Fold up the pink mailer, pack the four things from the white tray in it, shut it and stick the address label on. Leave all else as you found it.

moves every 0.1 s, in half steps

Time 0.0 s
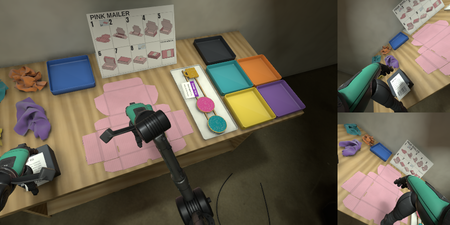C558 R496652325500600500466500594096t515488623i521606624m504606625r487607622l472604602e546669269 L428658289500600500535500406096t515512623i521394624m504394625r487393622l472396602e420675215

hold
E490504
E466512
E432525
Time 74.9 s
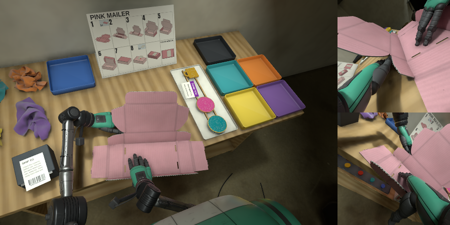C558 R500715297501600498471502596096t498496622i525637604m500651603r482638605l465618592e579711265 L469716350516599505406517471027t555395573i526360601m504347602r483355597l460378586e452677264

Rt500499500i502497503m501499502 L507498492500510500500t505502500
Rr500498501 L509496493500512500500
L512498492500512500500t508503500
Rt500501500 L512498492500512500500
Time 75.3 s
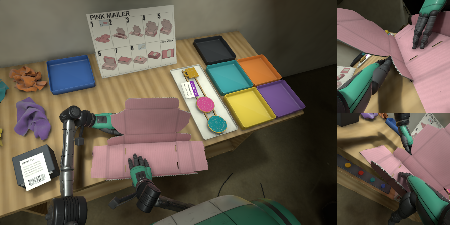C558 R500715297501600498471502596096t498495622i524638604m500652602r482638604l465618592e579711265 L471715348516599504404517477027t553395574i526359601m504347602r483355597l460378586e452676264

Ri502496504m501498502 L512498490499512502500
Rt500501500 L510500489499510504500t508503500
Rt500499500i501497503r500499502 L509500486500508506500t508503499
L506504485500506504500t508503499
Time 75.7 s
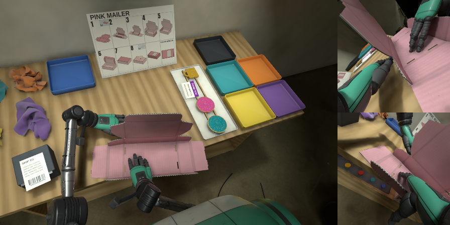C558 R500715296500600498471502596096t498496622i524638603m500652602r482638603l465618592e579711265 L473714346515599502403515483028t555396574i526359601m504347602r483355597l460378586e452677263

Rm501499502 L506506483499506502500t508503499
Rt500501500 Lt509503499
Rt500501500m501498502 L501506496500504500500t503500499
Ri501498502r500499501 L501506498t507502499
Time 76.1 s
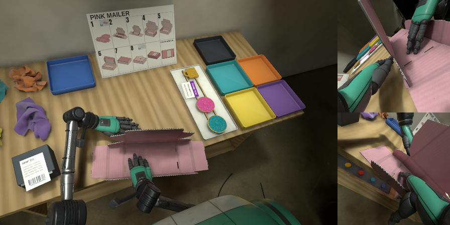C558 R500715296501600498471502596096t498496622i524639603m500653602r481639603l465618592e579711265 L474714344514599502402514485028t554396574i526359601m504347602r483355597l460378586e451679262

Rt500499500m501499501 Lt502500499
Lt504500499
L501508496t505501499
Rt500501500 L502510490t502500499
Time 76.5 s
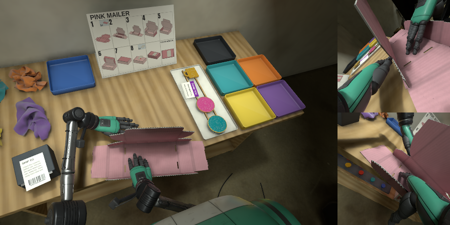C558 R500715296501600498471503596096t498495622i524639602m500654601r481640603l465618592e579711265 L474714343514599502402514485026t550394574i526359601m504347602r483355597l460378586e451679261

Ri501498502 L503512486t501500499
Rt500501500 L503514486t502500499e490512481
Rt500499500 L501516485t506501500
L500518487t506501500
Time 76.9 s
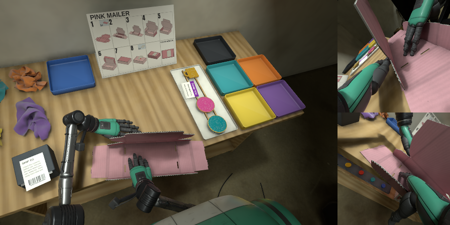C558 R500715296501600497471503596096t498496622i524639602m500654601r481640602l465618592e579711265 L474715340515599502402515485024t542392572i526359600m504347602r483355597l460378586e450681259

L500520487t509503501
Rt500501500i501498502r500499501 L502520488t509503502
L500520487t511504502
Rt500501500 L500522489t510503503
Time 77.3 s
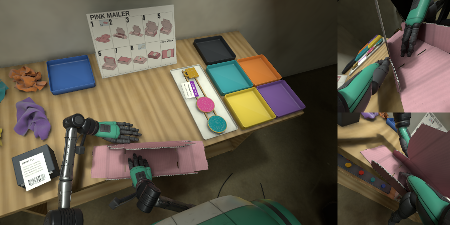C558 R500715296501600497471503596096t498496622i524640602m500654601r481640602l465618592e579711265 L475716338515599502402515485024t542392572i526359600m504347602r483355597l460378586e449683256

Rt500499500i501498502m501499502 L499520491t510504503
L498518493t506503503
Rt500499500i501499502m501498502 Lt506503503
Rt500501500m501498502 L498514499t505503504
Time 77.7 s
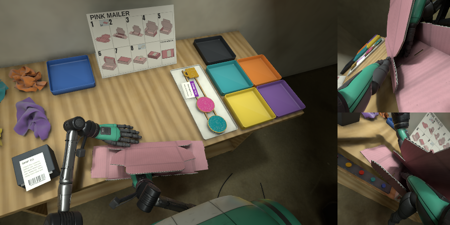C558 R500715296501600497470503595096t498495622i524640601m500655600r481641601l465618592e579711265 L475718336515599502402515485025t545393573i526359600m504347602r483355597l460378586e449685255

Lt507504504
Rm501498502 Lt506504504
Rt500499500
Rm501499502 L495506507t506504504
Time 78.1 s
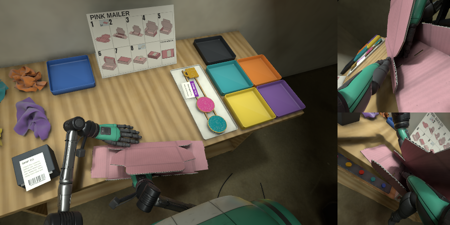C558 R500716296501600497470503595096t498496622i524641600m500655599r481642601l465618592e579711265 L475718336515599502402515485025t545393573i526359600m504347602r483355597l460378586e449685255

Rt500499500 L494498515t507504504
Rt500501500 L495492526t506503504
Rm501498502r500498502 L496488533t505502502
L492490538499498502500
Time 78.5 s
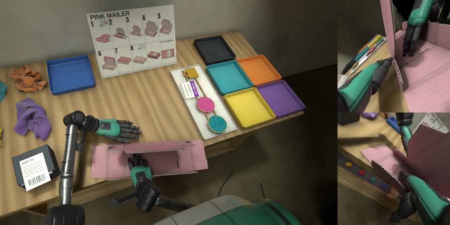C558 R500716296501600497470503595096t498496622i524641600m500656599r481642600l465618592e579711265 L474715341514599502402514486027t549395577i526359600m504347602r483355597l460378586e450681259

Rt500499500 L490496543499494502500t503502500
Rt500499500m501499502 L487504542501490503500t505502500
L487512540502488501500t503501500
Rt500501500m501498502 L483518534502484501500t503501500
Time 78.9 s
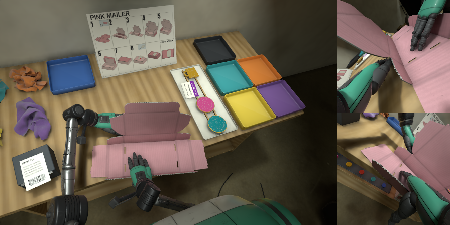C558 R500716297501600496470504595096t498495622i524642599m500657598r481643599l465618592e579711265 L472715349514599503403514478029t553397577i526359600m504347602r483355597l460378586e452676265

Rm501498502 L479522528500482500500t502499498
R501516503i500496504 L465520519500482500500t502499498
R501508503t500499500m501499502 L452516510500484500500
R500500504 L435506502501486503500
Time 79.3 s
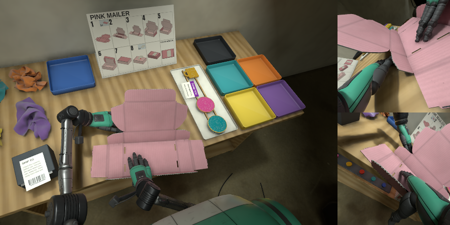C558 R500715297502600495470505595096t498496622i524641599m500656598r481642600l465618592e578710265 L464719352513599504407514467028t555396575i526359600m504347602r483355597l460378586e452674265

R501496503t500499500i500497503 L425496496500488504500t501500499
R501490503t500501500i500498502 L418486491498488506500
R500486500i500499501r500499501 L419482487496488505500
R500482500i500499501r500499501 L423476478497488509500t499500500
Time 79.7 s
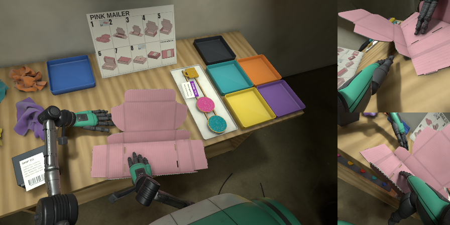C558 R500713297503600491470510595096t498496622i524640601m501655599r481640602l465618592e576710266 L448716350509599504409510459028t556396574i526359600m504347602r483355597l460378586e447671264

R501478498t499501500e488494515 L431470466496488511500t499500500
R501476498t497501500e483496500 L437466458493488512500
R500476500t496501499e473500469 L439464456493488512500
R500482500t497501499e475502459 L456474469495490509500
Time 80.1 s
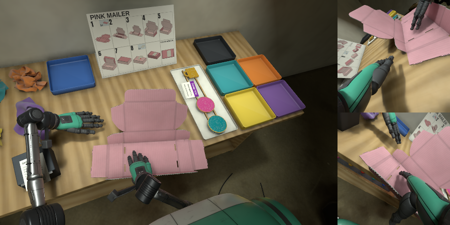C558 R500708297503599489470511595096t494497622i524639602m501655599r481640602l465618592e572709265 L434709342500600500413500451028t555396574i526359600m504347602r483355597l460378586e439672256

Rt499502500 L480488486i501498497
Rt499499500
R502502501
Rt499500500
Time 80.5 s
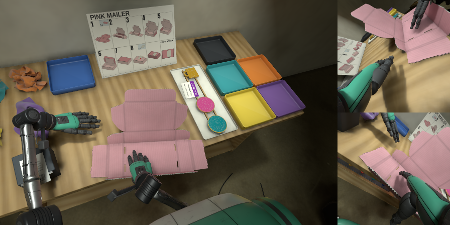C558 R500707297503599490470511595096t493497622i524639602m501655599r481640602l465618592e570709262 L433708341500600500414500450028t555396574i527359601m504347602r483355597l460378586e437671255

Rt501503500 L501500498
R501498498504502501500t522498503i498474519m502467523r506465519l506487510
R504492500515504506500t522503503i497450524m503441526r506457519l507480514e521502518
R510486502525506507500t516506501i497453518m502446518r505463513l506481513
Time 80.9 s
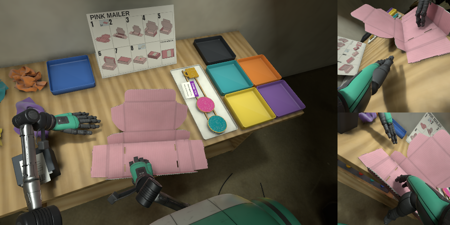C558 R500706297501600496472504596094t513498624i522603623m503611625r487604620l471603603e572710263 L433708341500600500413500450028t555396574i527359601m504347602r483355597l460378586e437671255

R514484503529508509500t505506500i499472506r501482503 L500500500
R518486502525508507500i500486501m500490500r500488501l501494503
R537492505519510505500t500499499i500493500m500491500r500488500l500493503
R554498509514510503500t500487498i500495500m500488500r500489500l500490502
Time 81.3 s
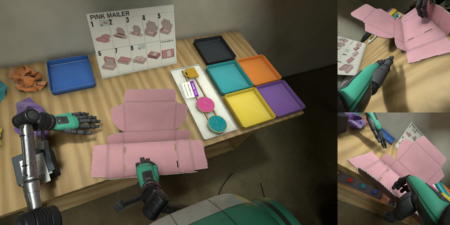C558 R506704299497599513478487597068t515503625i521582625m504590625r487586622l473592608e579711265 L433708341500600500413500450028t555396574i527359601m504347602r483355597l460378586e437671255

R562502512510510502500i500495500m500488500r500490500l500488501
R561502514508508501500t500499500i500499500m500501500r500496500l500493500
R560502511508510501500t500515501i500497500m500503500
R558502511510510502500t500503500m500496500r500499500l500498500e556502480
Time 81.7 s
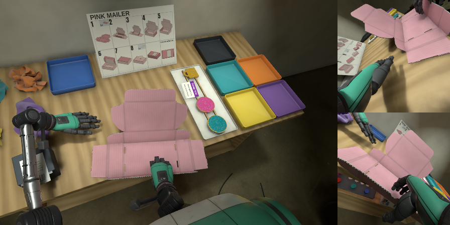C558 R518704302496598519485480597064t515503625i521579625m504586625r487580622l473582609e591712264 L433708341500600500413500450028t555396574i527359601m504347602r483355597l460378586e437671255

R556506510510508502500t500503499m500495500r500498500e554502462
R548508507509506499500t500505499m500495500e546502457
R528504504504504500500t500510500m500497500
Rt500512500
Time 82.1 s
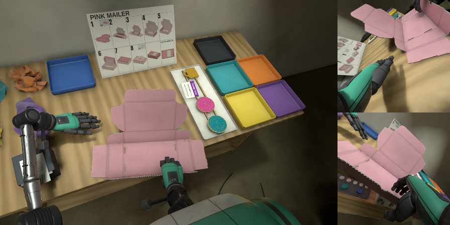C558 R526705303496597524489476596055t515509625i521578625m504579625r487578622l473580609e601712257 L433708341500600500413500450028t555396574i527359601m504347602r483355597l460378586e437672255

Rt500507500i500496500m500497500
Rt500501500i500501500m500499500
R500502500t500503500i500501500 L500498500
Re504492495 L500492500e500490500
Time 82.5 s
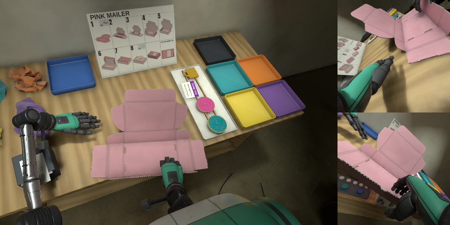C558 R526705303497597524489476596048t515514625i521577625m504578625r487578622l473580609e601712257 L433708341500600500413500450028t555396574i527359601m504347602r483355597l460378586e437672255

R500502500e509484493 L500484500e506482502
R501502498e516472491 L500474500e512472502
Re521464489 L503470499e514464503
Re524458487 L501464498502500501500e516454504
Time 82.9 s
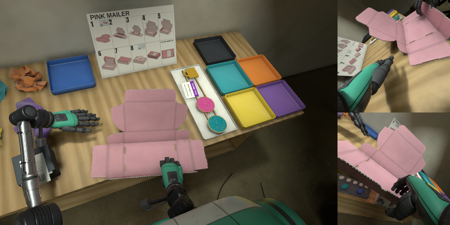C558 R526706303497597524489476596047t515516625i521577625m504578625r487578622l473580609e604708256 L433702341500600500413500450028t555396574i527359601m504347602r483355597l460378586e439666256

Re524452487 L500462500e518448504
Re524450487 L500460500e518442504
R500502500e520450486 L500460500e518440504
Re519450488 L500458500e518440504
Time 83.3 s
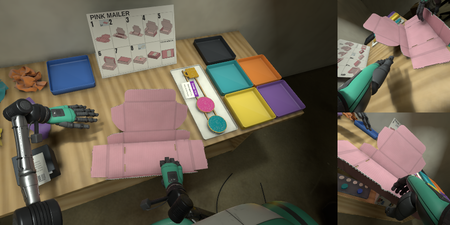C558 R526706303497597524489476596047t515516625i521577625m504578625r487578622l473580609e608698253 L433694341500600501414500450028t555396574i527359601m504347602r483355597l460378586e442655256

R500500500e517452489 L501462498e517440506
Re514456490 L502466501e517444506
R500498500e511462493 L500472500e514450507
Re508470495 L500478500e512458507
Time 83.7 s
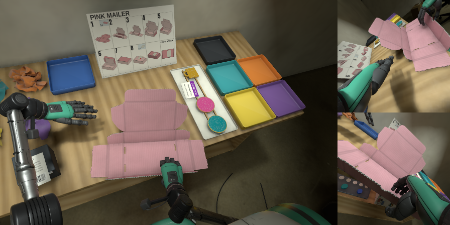C558 R526705303497597524489476596047t515516625i521577625m504578625r487578622l473580609e611689251 L433687341500600500413500450028t555396574i527359601m504347602r483355597l460378586e446644258

L500482500498500499500
R501498498e503488499 Le507482505
hold
R500496500
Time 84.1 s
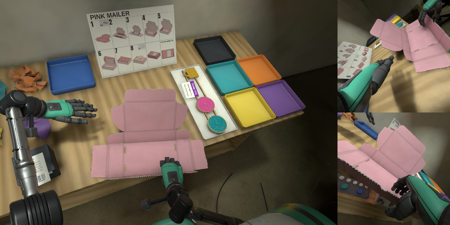C558 R526705303497597524489476596047t515516625i521577625m504578625r487578622l473580609e612686251 L433686341500600500413500450028t555396574i527359601m504347602r483355597l460378586e447639259

R500500500
hold
hold
Rt500505500i500495500m500496500r500495500l500495500 L505502474
R500496500m500495500 L510508448
